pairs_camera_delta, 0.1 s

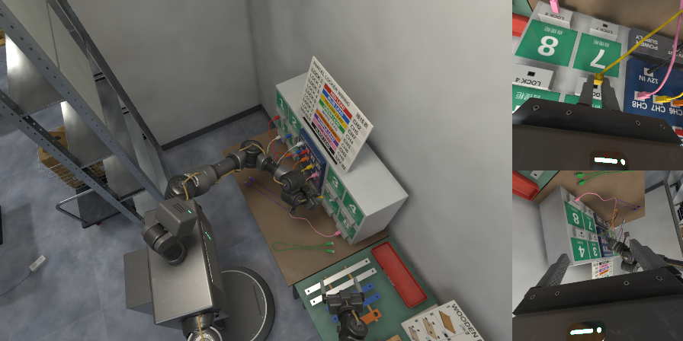R 303 411 1170, 2 -43 90, -99 8 6, 110. L 294 129 1499, 68 9 72, -42 -77 49, 15. Base. Camera 1643, -10 -49 -86

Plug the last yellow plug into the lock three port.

R: position x=+0 y=+0 z=+0 | L: position x=+10 y=-6 z=+1 rotation rx=+0.0 ry=+0.1 rz=-0.2 grip=-15 | base forward=+0 left=+0 turn_left=+0.0
